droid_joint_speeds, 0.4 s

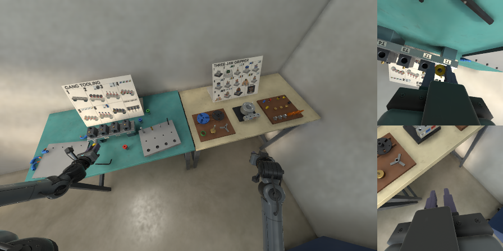R joints -3 12 -3 112 -2 -72 9, 531 -294 984, 61 -11 -79, -4 -99 11, 20. L joints 23 91 -98 101 42 -32 -75, 345 640 947, 74 41 -53, -54 84 -10, 27. Torso joints 557. Base. Head 15 60. Camera 225 17 1674, 49 13 -86, 26 -97 0

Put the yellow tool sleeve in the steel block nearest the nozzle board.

[0.00, 0.00, 0.00, 0.00, 0.00, 0.00, 0.00, 0.78, -0.02, -0.03, 0.01, -0.21, 0.01, 0.10, -0.10, 1.00, 0.000, 0.000, 0.000, 0.000, 0.00, 0.00]
